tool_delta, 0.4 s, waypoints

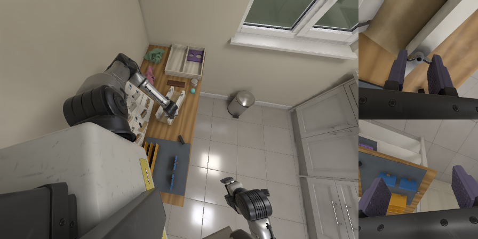R 229 616 -111, 0 100 0, 34 0 -94, 94. L -61 842 369, -3 98 20, 99 0 14, 33. Base. Head 70 69. Camera 1806, 0 93 36, 100 0 0

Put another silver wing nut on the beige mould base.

R500500500 L499498500493500534467 B500500500
